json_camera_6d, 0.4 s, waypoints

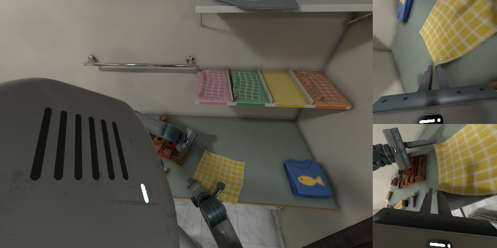R 27 286 841, -26 -8 96, 59 78 23, 16. L 104 149 983, 73 42 54, -52 85 5, 16. Base. Camera 834, -3 -71 -71
{"right": {"position": [0.027, 0.286, 0.841], "rotation": [0.764, -0.626, 0.158, 0.589, 0.776, 0.226], "gripper": 0.016}, "left": {"position": [0.104, 0.149, 0.983], "rotation": [0.442, 0.318, -0.839, -0.522, 0.851, 0.048], "gripper": 0.016}, "base": [0.000, 0.000, 0.000]}

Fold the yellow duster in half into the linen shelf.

{"right": {"position": [0.031, 0.287, 0.826], "rotation": [0.763, -0.626, 0.158, 0.589, 0.776, 0.226], "gripper": 0.020}, "left": {"position": [0.094, 0.143, 0.976], "rotation": [0.440, 0.321, -0.839, -0.519, 0.853, 0.054], "gripper": 0.020}, "base": [0.000, 0.000, 0.001]}
